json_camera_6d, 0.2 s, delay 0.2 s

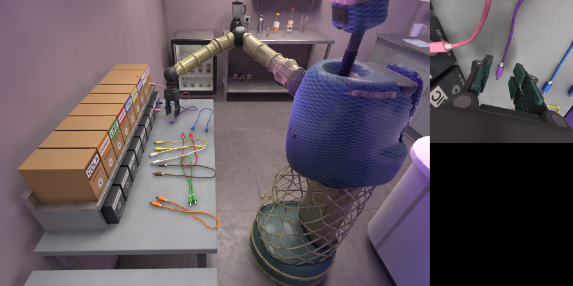R -261 -191 1427, -6 86 51, 94 22 -26, 44. Base. Camera 1637, 1 -79 -61
{"arm": {"position": [-0.261, -0.191, 1.427], "rotation": [0.339, -0.467, 0.816, 0.939, 0.222, -0.264], "gripper": 0.044}, "base": [0.000, 0.000, 0.000]}

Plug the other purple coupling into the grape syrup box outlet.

{"arm": {"position": [-0.262, -0.173, 1.438], "rotation": [0.339, -0.467, 0.816, 0.939, 0.221, -0.263], "gripper": 0.028}, "base": [0.000, 0.000, 0.000]}
